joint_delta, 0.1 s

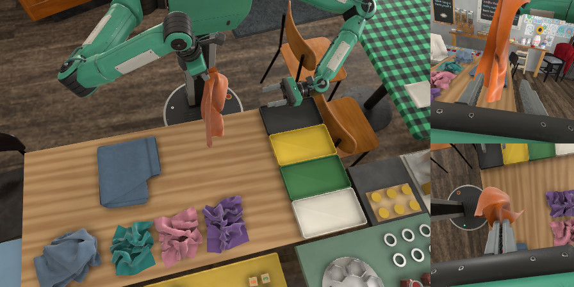R joints 89 38 -56 113 -72 102 -10, 480 -105 542, 0 34 -94, 100 1 0, 3. L joints 56 66 -80 112 -8 44 -110, 477 148 329, 0 -100 -3, -100 0 0, 60. Torso joints 778. Base. Camera 1034 -239 1293, -39 13 -91, 25 97 3

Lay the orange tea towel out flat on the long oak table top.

R532503467483529492428501 L495493495492501500490500 T497 B500500500
